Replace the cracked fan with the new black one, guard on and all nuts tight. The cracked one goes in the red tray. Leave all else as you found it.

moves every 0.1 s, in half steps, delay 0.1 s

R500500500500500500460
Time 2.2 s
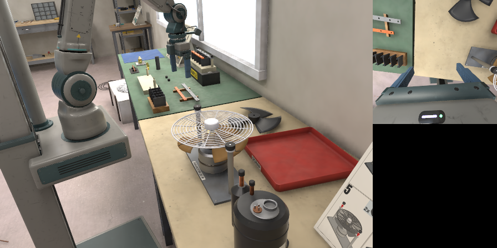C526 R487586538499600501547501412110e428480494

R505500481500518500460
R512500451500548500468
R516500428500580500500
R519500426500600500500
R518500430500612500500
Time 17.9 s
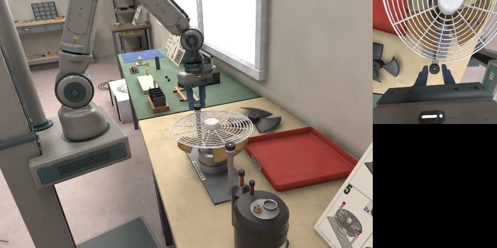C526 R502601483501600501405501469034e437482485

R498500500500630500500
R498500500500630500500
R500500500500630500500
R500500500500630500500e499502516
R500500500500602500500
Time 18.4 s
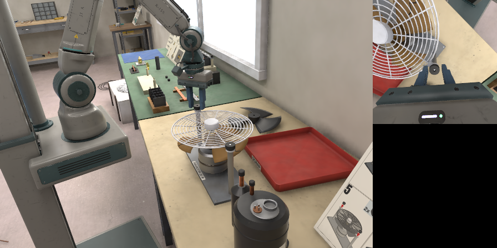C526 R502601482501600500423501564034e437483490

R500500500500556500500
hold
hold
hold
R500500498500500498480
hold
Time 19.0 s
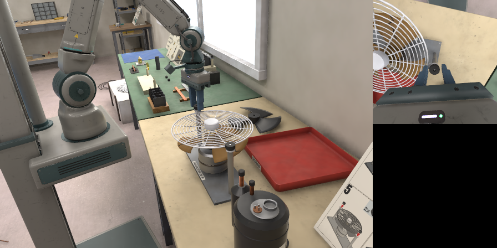C526 R502601482501600499450501587034e437483491

R498500500500500500500
hold
R498500500500490500500
R498500500500450500500
R498500500500404500500
R498500502500376500500
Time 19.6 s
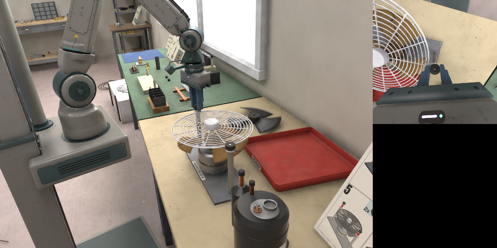C526 R502601482501600500440501580025e437483491

R498500502500368500500
R498500502500368500500
R498500502500368500500
R498500502500368500500
R498500502500368500500
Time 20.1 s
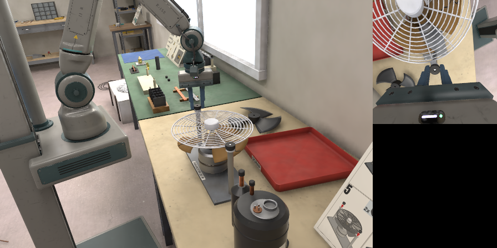C526 R502601483501600501401501485025e437482485

R498500502500368500500
R496500501500368500500
R496500501500368500500
R496500501500368500500
R496500501500368500500
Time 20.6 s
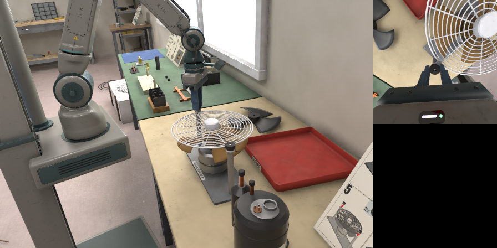C526 R501601483500600501471501404025e438482481

R496500499500368500500
R496500499500368500500
R496500499500368500500
R496500499500370500500
R496500499500370500500
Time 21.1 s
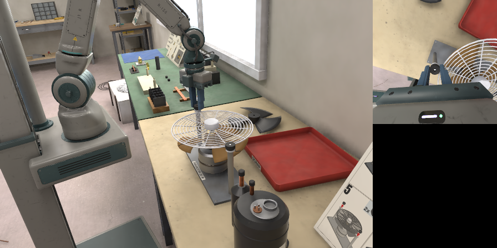C526 R500600483499600501574501432025e438481476

R496500499500368500500
R496500499498368500500
R498500500498368500500
R498500500500368500500
R498500500500368500500
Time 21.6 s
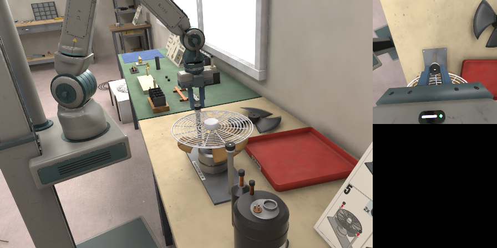C526 R501600482499600499593501536025e438482472

R498500500500378500500
R498500500500420500500
R498500500500466500500
hold
hold
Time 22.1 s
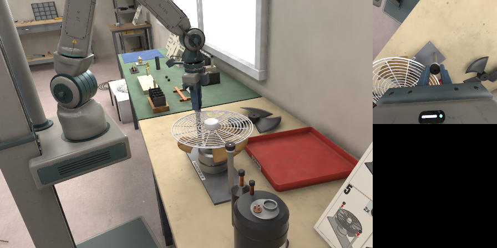C526 R501600481500600499537501593025e438482468

R498500500500500500515
R498500500500500500510
hold
R502498500500502500500
R502498500500510500500
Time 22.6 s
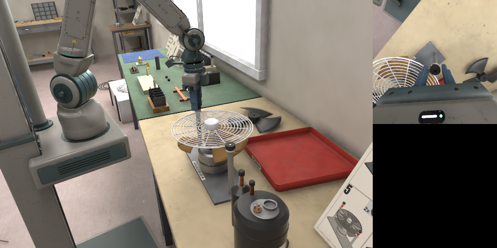C526 R501600481500600499537501593035e438482468

R500500500500550500500
R500500500500596500500
R500500500500624500500
R500500500500630500500
R500500500500630500500
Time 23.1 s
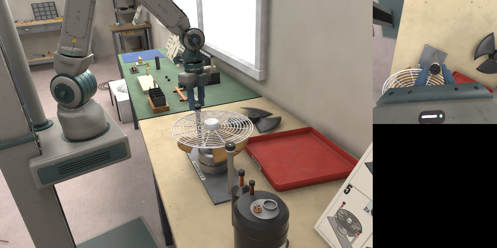C526 R501600481500600499580501560035e438482471

R500500500500630500500
R500500500500630500500
R500500498500630500500
R500500500500630500500
R500500500500630500500
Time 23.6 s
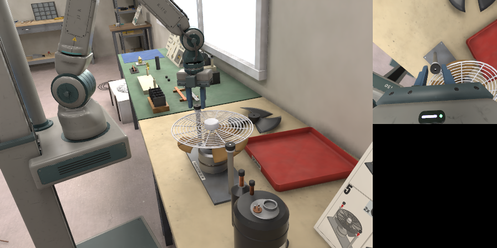C526 R500600482499600500589501454035e437481476

R500500500500630500500
R500500500500630500500
R500500500500628500500
R500500500500628500500
R500500500500630500500
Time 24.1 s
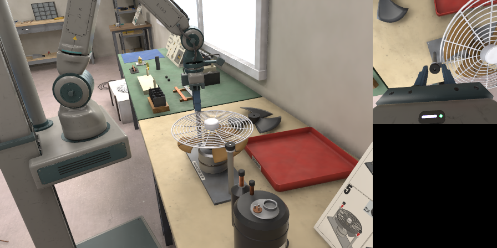C526 R501600483500600501487501401035e437481481

R500500500500630500500
R500500500500630500500
R500500500502630500500
R500500500500630500500
R500500500500630500500
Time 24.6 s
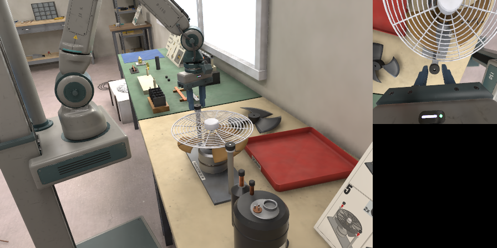C526 R502600483501600501409501458035e437482485

R500498502500630500500
R500498500500630500500
R500500500500630500500e499502516
R500500500500620500500
R500500500500580500500
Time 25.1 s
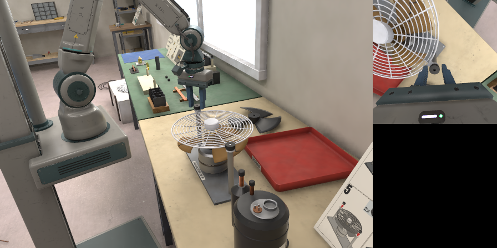C526 R502600482501600500431501572035e437482490

hold
hold
R500500498
hold
R500500500500500500479
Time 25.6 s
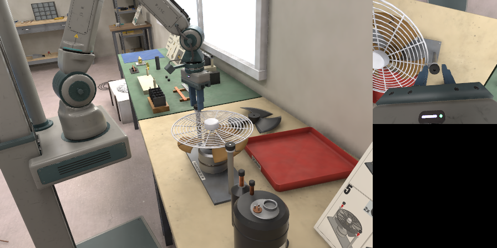C526 R502600482501600500450501586035e437483491

hold
hold
hold
R500500500500474500500
R500500500500426500500
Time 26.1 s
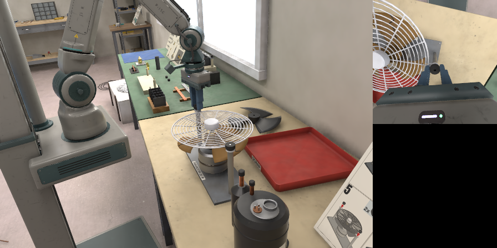C526 R502600482501600500450501587025e437483491

R500500502500386500500
R500500502500372500500
R500500502500370500500
R498500502500370500500
R498500502500370500500
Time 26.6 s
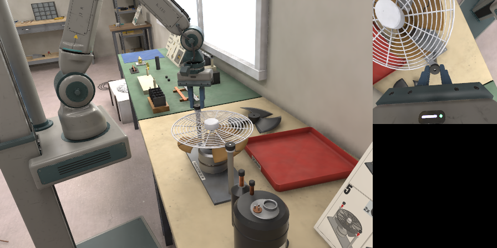C526 R502600483501600500401501517025e437482487

R498500502500370500500
R498500502500370500500
R498500502500370500500
R498500502502370500500
R498500502502370500500
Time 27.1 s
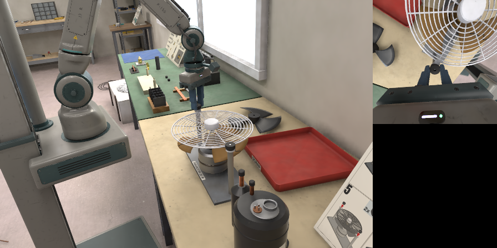C526 R502600483500600501442501419025e437482482

R496500501500370500500
R496500501500370500500
R496500499500370502500
R496500499500370502500
R496500499500370502500
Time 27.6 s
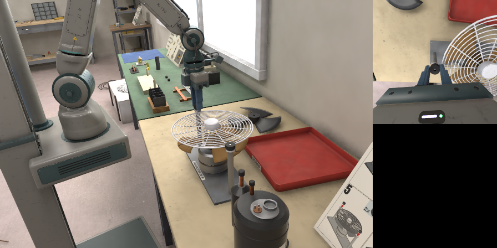C526 R501600483500600500548501412025e437481478

R498500500500370502500
R498500500500370502500
R498500500500370500500
R498500500500370500500
R498500500500370500500
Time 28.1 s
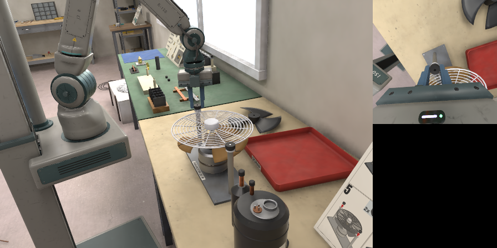C526 R501600482499600500600501505025e438481473

R498500500500370500500
R498500500500370500500
R500500500500398500500
R500500500500444500500
hold
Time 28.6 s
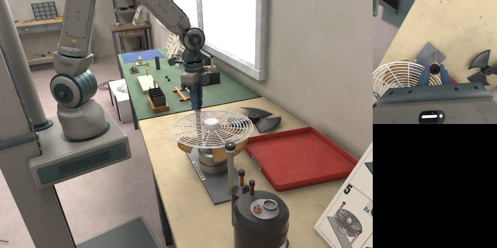C526 R501600481500600499540501592025e438482469

hold
hold
R500500500500500500514
R500500500500500500510
hold
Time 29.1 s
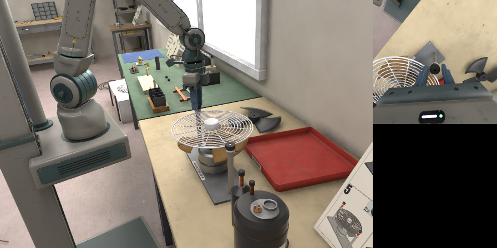C526 R501600481500600499537501593037e438482468

hold
R500500500500528500500
R500500500500576500500
R500500500500614500500
R500498500498628500500
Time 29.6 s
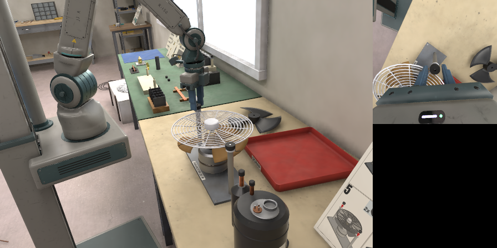C526 R501600481500600499573501569035e438482471

R500498500500630500500
R500500500500630500500
R498500500500630500500
R500500500500628502500
R500500500500628500500
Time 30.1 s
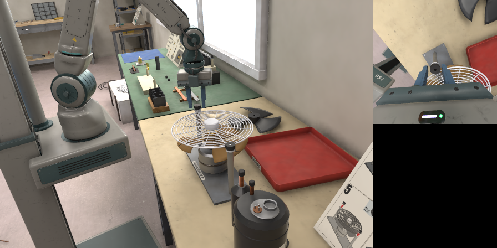C526 R500600482499600500594501465035e437481475

R500500498500630500500
R500500500500630500500
R500500500500630500500
R500500500500630500500
R500500500500630500500
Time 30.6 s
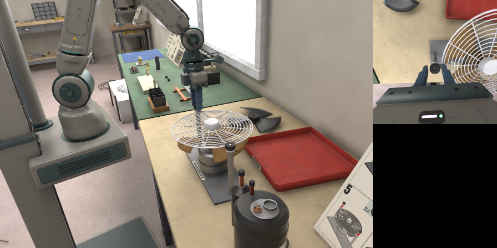C526 R500600483499600501520501402035e437481479

R500500500500630500500
R500500500500630500500
R500500500500630500500
R498500500500630500500
R500500500500630500500
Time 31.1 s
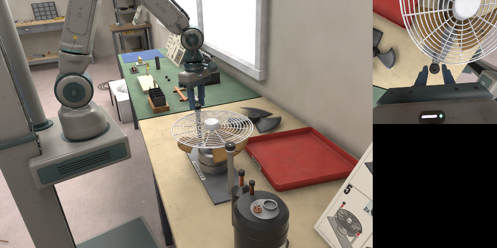C526 R501600483500600501421501439035e437482483

R500500502500630500500
R500500500500630500500
R500500500500628500500e498502514
R500500500500628500500
R500500500500630500500
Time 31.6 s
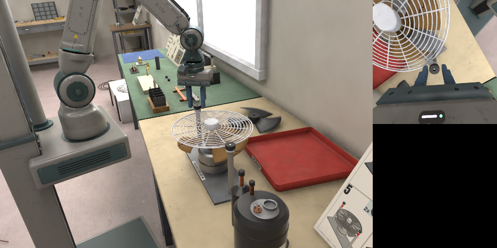C526 R502600483501600500411501545035e437482488

R500500500500604500500
R500500500500556500500
hold
hold
hold
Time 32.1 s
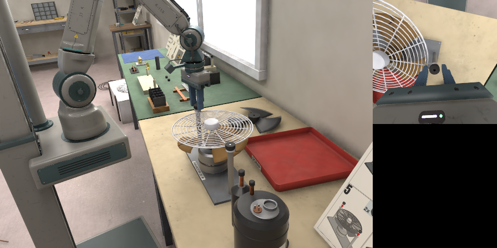C526 R502600482501600500450500587035e437483491

R500500500498500500479
hold
R500500500
hold
R500500502500472500500
R500500502500424500500
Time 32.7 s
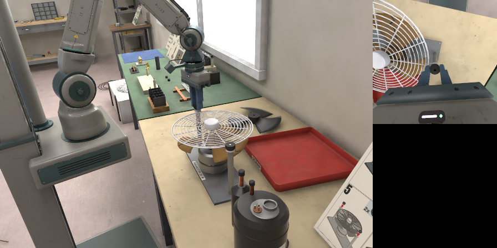C526 R502600482501600499450501587024e437483491

R500500502500386500500
R500500502500372500500
R500500502500370500500
R498500502500370500500
R498500502500370500500
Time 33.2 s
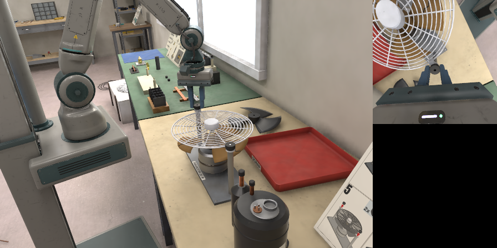C526 R502600483501600500402501518024e437482487

R498500502502370500500
R498500502502370500500
R498500502500370500500
R496500501500370500500
R496500501500370502500
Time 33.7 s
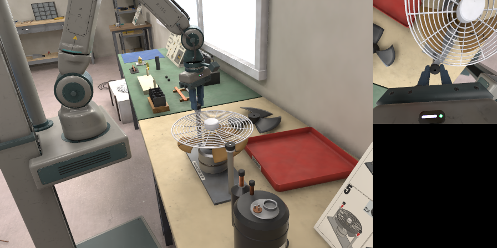C526 R501600483501600501450501413024e437481481

R496500501500368502500
R496500501500368502500
R496500501500370502500
R496500499500370500500
R496500499500370500500
